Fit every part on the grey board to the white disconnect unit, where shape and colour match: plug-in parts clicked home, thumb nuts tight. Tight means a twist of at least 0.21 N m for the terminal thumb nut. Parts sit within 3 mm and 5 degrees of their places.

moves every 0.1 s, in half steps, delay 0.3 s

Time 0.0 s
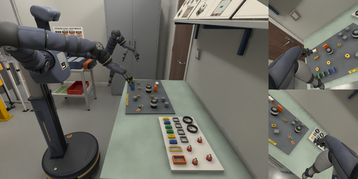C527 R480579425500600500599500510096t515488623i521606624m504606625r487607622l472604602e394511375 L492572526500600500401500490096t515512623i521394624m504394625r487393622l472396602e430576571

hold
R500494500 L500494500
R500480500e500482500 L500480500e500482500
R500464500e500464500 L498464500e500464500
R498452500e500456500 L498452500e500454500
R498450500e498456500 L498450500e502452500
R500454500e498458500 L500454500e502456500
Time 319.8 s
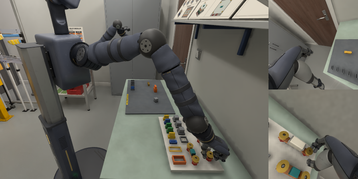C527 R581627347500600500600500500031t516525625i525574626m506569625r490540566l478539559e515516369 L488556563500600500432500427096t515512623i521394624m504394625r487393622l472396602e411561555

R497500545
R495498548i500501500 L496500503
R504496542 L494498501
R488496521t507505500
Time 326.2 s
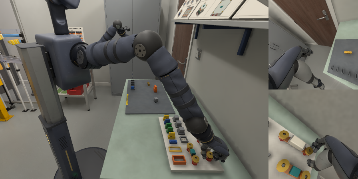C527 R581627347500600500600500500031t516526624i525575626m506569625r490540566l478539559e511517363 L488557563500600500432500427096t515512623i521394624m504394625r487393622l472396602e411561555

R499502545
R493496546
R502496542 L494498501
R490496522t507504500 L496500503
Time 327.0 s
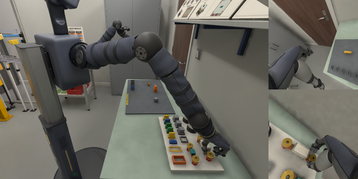C527 R585627354500600500600500500030t515523625i524568625m506569625r490540566l478539559e512519364 L487556562500600500432500427096t515512623i521394624m504394625r487393622l472396602e412561555

R481502455
R509502472t499499500i499494499 L500500498
R548500495i499492499
R546500517i500498500
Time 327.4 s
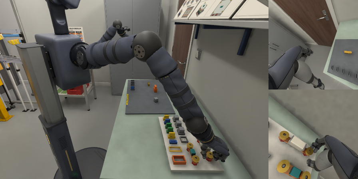C527 R581627347500600500600500500031t516526624i525574626m506569625r490540566l478539559e511518362 L488557563500600500432500427096t515512623i521394624m504394625r487393622l472396602e411561555

R510502539 L501502504
R493498548i500501500 L498500502
R501496545i500501500
R498496531t506504500
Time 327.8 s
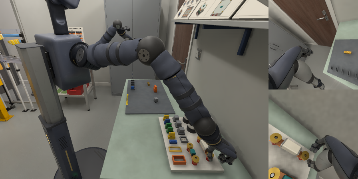C527 R587628348499600500600501500028t513525624i524567625m506569625r490540566l478539559e514521365 L488557562500600500432500427096t515512623i521394624m504394625r487393622l472396602e412561555

R473498509t507507500e477486476
R465500487t504508499e477486476
R479502467t501502500e498496498
R488502458t499500500e508500511
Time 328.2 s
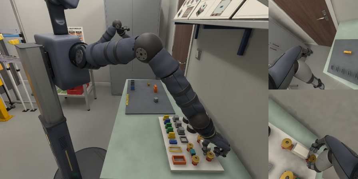C527 R585627354500600500600500500031t514522625i524568625m506569625r490540566l478539559e513519364 L487556562500600500432500427096t515512623i521394624m504394625r487393622l472396602e412561555

R481502455e503500504
R497502464e507508507 L500500500
R540500488t499499500i498492499
R552500514i499496499
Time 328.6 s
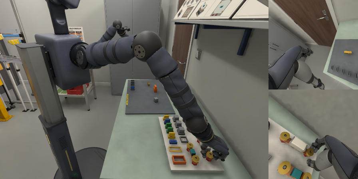C527 R582627348500600500600500500030t516526624i525574626m506569625r490540566l478539559e511518363 L488556562500600500432500427096t515512623i521394624m504394625r487393622l472396602e411561555

R518502537i500499500
R493500546i500501500
R499496545
R498496533t506503500i500501500
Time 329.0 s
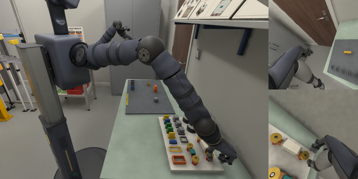C527 R587628347500600500600500500027t515525624i523567625m506569625r490540566l478539559e514521366 L488556562500600500432500427096t515512623i521394624m504394625r487393622l472396602e412561555

R478496511t507506499e479488478
R465500489t505507499e477486476 L503502504
R478504470t501503500e498496498
R488502458t499500500e508500511
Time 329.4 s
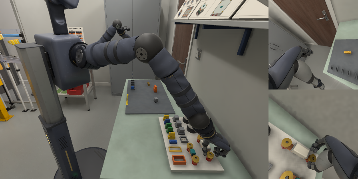C527 R586628354500600500600500500032t514522625i523568625m506569625r490540566l478539559e513519364 L487556562500600500432500427096t515512623i521394624m504394625r487393622l472396602e412561555

R481500455e505500505
R495500462t499499500i499495499 L500500498
R536502485i499492499
R553500512
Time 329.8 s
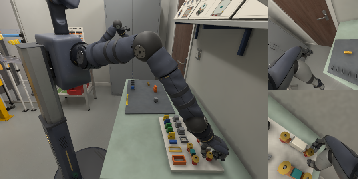C527 R582628349500600500600500500030t516526624i525574626m506569625r490540566l478539559e511518363 L488556563500600500432500427096t515512623i521394624m504394625r487393622l472396602e411561555

R521502535i500499500
R495500546i500501500 L501502504
R499496545
R501496536
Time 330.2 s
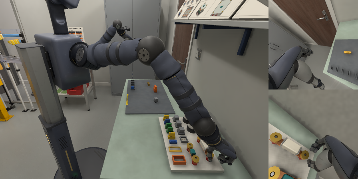C527 R587628347500600500600500500028t515525624i523567625m506569625r490540566l478539559e515522366 L488556562500600500432500427096t515512623i521394624m504394625r487393622l472396602e412561555

R480498514t507506500e482488483
R466500491t506508499e477486476
R476502470t502503500e493492495
R486500460t499500500e508500509
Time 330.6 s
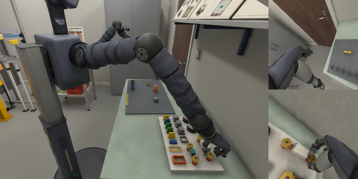C527 R586628354500600500600500500032t514521625i523568625m506569625r490540566l478539559e513519365 L487556562500600500432500427096t515512623i521394624m504394625r487393622l472396602e412561555

R481502455e505500507 L498498498
R492502459 L500498498
R531502482i499491499
R555500510
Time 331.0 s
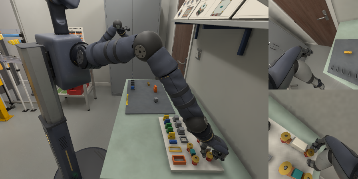C527 R582628349500600500600500500031t516526624i525574626m506569625r490540566l478539559e511518363 L488557563500600500432500427096t515512623i521394624m504394625r487393622l472396602e411561555

R525500534i500499500 L500502502
R495498546i500501500
R499496545
R503496538i500501500
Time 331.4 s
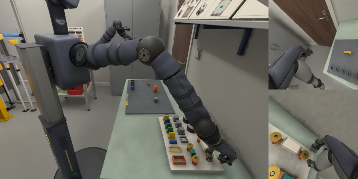C527 R587628347500600500600500500027t515525624i524567625m506569625r490540566l478539559e515522366 L488556562500600500432500427096t515512623i521394624m504394625r487393622l472396602e412561555

R483498516t506506499
R466500492t505508499e469488465
R472504473e487494488
R489500465t499501500
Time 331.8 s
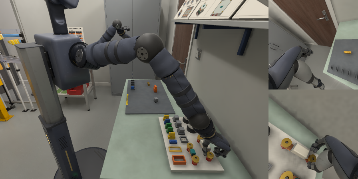C527 R586628354500600500600500500033t514521625i524568625m506569625r490540566l478539559e513519365 L487556562500600500432500427096t515512623i521394624m504394625r487393622l472396602e412561555

R495500476t498499500 L498498500
hold
R497500496i499495499 L500500500
Ri499494499
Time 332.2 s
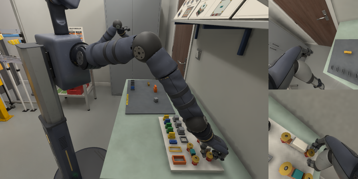C527 R582628350500600500600500500029t516526624i524572626m506569625r490540566l478539559e511518362 L488556562500600500432500427096t515512623i521394624m504394625r487393622l472396602e412561555

R498500498i499493499
R506500511 L496498501
R512500518500492500500i499492498
R509500513500472500500i499494499 L498500500
R503500504500454500500
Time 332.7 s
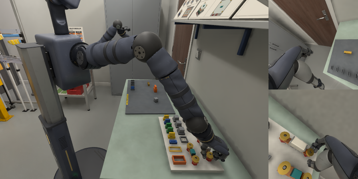C527 R582628350500600500600500500030t515525624i524572626m506569625r490540566l478539559e511518362 L488557562500600500432500427096t515512623i521394624m504394625r487393622l472396602e412561555

R500500502500446500500
R498500500500452500500i500499500
R498500498500474500500i500502500
R498500498500492500500i501503500
